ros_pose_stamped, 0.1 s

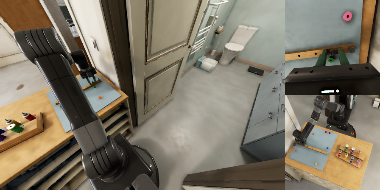R 628 -205 38, 0 0 -100, -5 -100 0, 34. Base. Head -45 48. Camera -112 -57 576, 47 -47 -75, -71 -71 0
pose: {position: {x: 0.6279, y: -0.2048, z: 0.0376}, orientation: {x: -1.000, y: 0.024, z: 0.000, w: 0.000}}
gripper: {position: 0.0337}
base: {forward: 0.0000, left: 0.0000, turn_left: 0.000}
head: {pan: -0.787, tilt: 0.839}

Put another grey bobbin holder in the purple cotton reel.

pose: {position: {x: 0.6278, y: -0.2048, z: 0.0376}, orientation: {x: -1.000, y: 0.024, z: -0.001, w: 0.000}}
gripper: {position: 0.0000}
